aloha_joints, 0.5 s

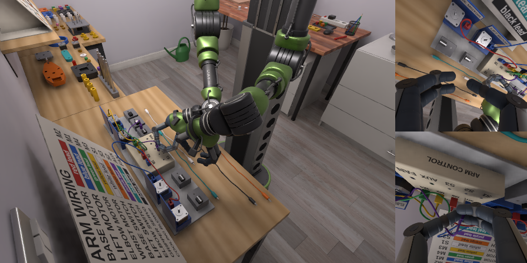R joints -58 15 48 -75 -86 -12, 503 84 885, 81 4 -59, -26 92 -29, 0, tips 0 -8 130, 12 1 128, -12 11 132. L joints 22 -4 104 50 -92 103, 463 258 979, 7 -16 -98, 48 -86 18, 17, tips 0 18 130, 12 -17 130, -12 -16 130. Torso joints 795. Base. Camera 722 606 1502, -43 -57 -70, -81 59 2
[0.382, -0.063, 1.821, 0.869, -1.609, 1.802, 0.14, 0.000, 0.018, 0.130, 0.012, -0.017, 0.130, -0.012, -0.016, 0.130, -1.015, 0.266, 0.838, -1.302, -1.505, -0.206, 0.00, 0.000, -0.008, 0.130, 0.012, 0.001, 0.128, -0.012, 0.011, 0.132, 0.795, 0.000, 0.000, 0.000]

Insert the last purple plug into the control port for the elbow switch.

[0.382, -0.063, 1.821, 0.869, -1.609, 1.802, 0.14, 0.000, 0.018, 0.130, 0.012, -0.017, 0.130, -0.012, -0.017, 0.130, -1.008, 0.266, 0.821, -1.290, -1.479, -0.171, 0.00, 0.000, -0.004, 0.129, 0.012, 0.001, 0.128, -0.012, -0.003, 0.123, 0.795, 0.000, 0.000, 0.000]
